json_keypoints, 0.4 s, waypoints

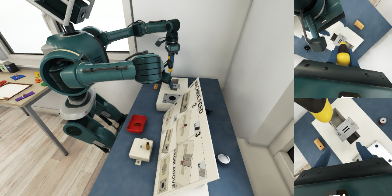R 482 21 99, 37 34 -86, 67 -74 0, 80. L 521 65 223, 0 0 -100, -2 100 0, 29. Base. Camera 316 -705 577, 4 79 -62, 99 -10 -7
{"right": {"points": [437.6, -20.1, 203.0, 448.4, 57.7, 99.4, 515.8, -16.4, 99.2]}, "left": {"points": [521.2, 64.6, 343.1, 520.2, 89.4, 223.2, 521.4, 40.4, 223.1]}, "base": [0.0, 0.0, 0.000]}

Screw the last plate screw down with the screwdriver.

{"right": {"points": [437.3, -20.1, 203.1, 448.2, 57.7, 99.5, 515.6, -16.4, 99.3]}, "left": {"points": [520.7, 64.9, 345.5, 512.3, 70.7, 225.5, 528.6, 59.1, 225.5]}}
